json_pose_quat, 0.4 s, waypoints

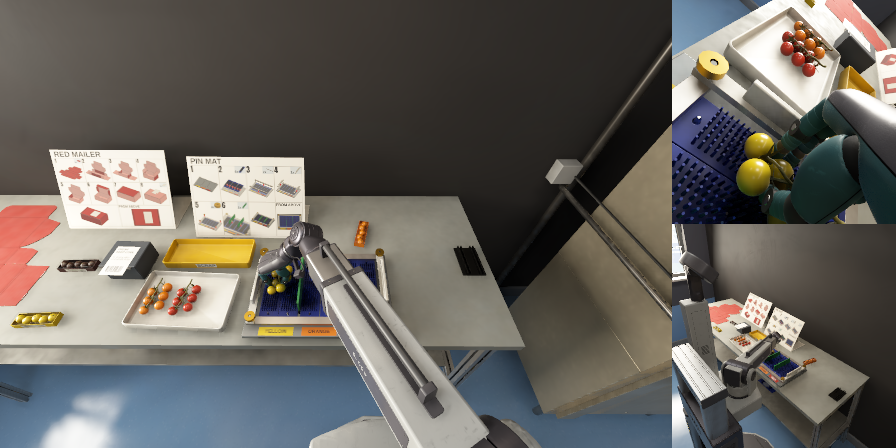R 520 375 67, -1 0 -100, -2 100 0, 21, tips 15 25 121, 24 60 122, 7 61 123, -8 29 66, -17 31 59. Base. Head 1 46. Camera 34 174 832, 70 2 -72, 3 -100 0
{"arm": {"position": [0.520, 0.375, 0.067], "rotation": [0.003, 0.009, -1.000, 0.000], "gripper": 0.021, "thumb": [0.015, 0.025, 0.121], "index": [0.024, 0.060, 0.122], "middle": [0.007, 0.061, 0.123], "ring": [-0.008, 0.029, 0.066], "little": [-0.017, 0.031, 0.059]}, "base": [0.000, 0.000, 0.000], "head": [0.025, 0.800]}

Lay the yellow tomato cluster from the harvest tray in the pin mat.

{"arm": {"position": [0.520, 0.375, 0.066], "rotation": [0.002, 0.009, -1.000, 0.001], "gripper": 0.006, "thumb": [0.015, 0.033, 0.120], "index": [0.023, 0.058, 0.122], "middle": [0.006, 0.057, 0.121], "ring": [-0.008, 0.030, 0.065], "little": [-0.016, 0.031, 0.059]}, "head": [0.027, 0.800]}
